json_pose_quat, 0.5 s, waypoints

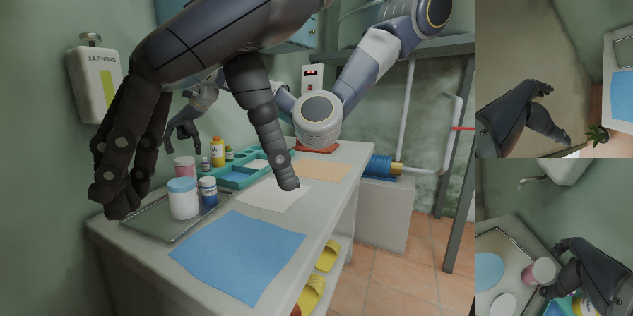R 617 -366 146, 1 0 -100, 92 -38 0, 79, tips 15 0 124, 24 93 125, 7 93 125, -10 40 66, -21 39 60. L 501 143 244, 0 0 -100, -100 0 0, 96, tips 15 12 123, 21 -106 124, 4 -106 125, -13 -107 122, -28 -104 102. Base. Camera 488 307 312, -4 -96 -29, -100 6 -5
{"right": {"position": [0.617, -0.366, 0.146], "rotation": [0.001, 0.831, 0.556, 0.003], "gripper": 0.079, "thumb": [0.015, 0.000, 0.124], "index": [0.024, 0.093, 0.125], "middle": [0.007, 0.093, 0.125], "ring": [-0.010, 0.040, 0.066], "little": [-0.021, 0.039, 0.060]}, "left": {"position": [0.501, 0.143, 0.244], "rotation": [0.002, 0.707, -0.707, 0.000], "gripper": 0.096, "thumb": [0.015, 0.012, 0.123], "index": [0.021, -0.106, 0.124], "middle": [0.004, -0.106, 0.125], "ring": [-0.013, -0.107, 0.122], "little": [-0.028, -0.104, 0.102]}, "base": [0.000, 0.000, 0.000]}

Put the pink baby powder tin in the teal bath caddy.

{"right": {"position": [0.617, -0.365, 0.118], "middle": [0.007, 0.094, 0.125], "ring": [-0.010, 0.040, 0.065]}, "left": {"rotation": [0.001, 0.707, -0.707, 0.000]}}
